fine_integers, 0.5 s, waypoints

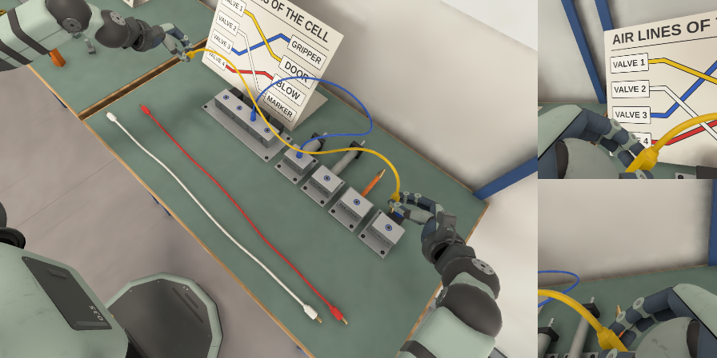R 663 -302 209, 8 85 -51, 94 -24 -25, 11, tips 14 26 105, 21 50 105, 6 50 104, -8 37 46. L 636 325 198, 39 -43 -81, -78 -62 -4, 11, tips 12 -28 104, 20 -51 106, 6 -51 104, -8 -36 47. Base. Camera 292 -237 738, 37 26 -89, 68 -73 7
66250,-30193,20919,-18445,-12313,-7924,1101,1366,2638,10463,2051,4982,10518,560,5018,10425,-840,3662,4641,63581,32541,19817,25068,-12261,8374,1093,1216,-2778,10445,1996,-5118,10563,554,-5144,10421,-823,-3556,4716,0,0,0

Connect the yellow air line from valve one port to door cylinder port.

67093,-23329,20542,-17610,-9313,-10190,31,1597,4773,9644,1779,3925,10154,488,4202,10103,-838,3665,4634,64838,31064,20454,24535,-8777,10916,42,1543,-4927,9632,1760,-3920,10179,454,-4345,10221,-823,-3656,4716,-1,0,-2
